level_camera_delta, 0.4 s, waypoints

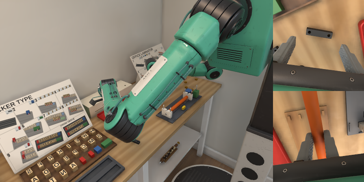R 70 602 999, 0 100 0, 72 0 -70, 21. L -158 623 798, 0 100 0, -27 0 96, 86. Base. Camera 694, -2 49 87, 100 5 0

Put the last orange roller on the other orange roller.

R637475483500497499489 L500500500 B500500500
